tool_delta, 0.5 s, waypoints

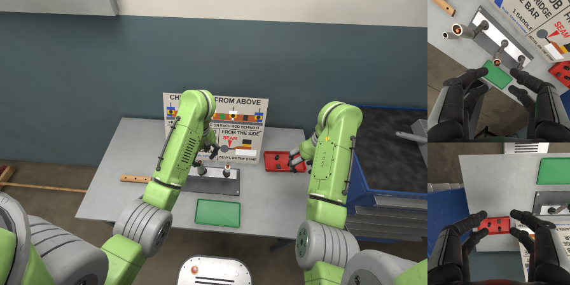R 316 625 333, 0 100 0, -100 0 8, 39, tips 18 -27 146, 18 28 146, -18 28 147, -18 -27 146. L -42 611 366, 0 100 0, 84 0 55, 37, tips 19 27 146, 18 -26 147, -18 -27 147, -18 27 147. Base. Head 5 55. Camera 1666, 0 82 57, 100 0 0

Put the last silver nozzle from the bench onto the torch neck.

R500500500500500500501t500501500i500500500m500500500r500500500 L556443500500500434502t500500500i500499500m500500500r500501500 B500500500 E500500
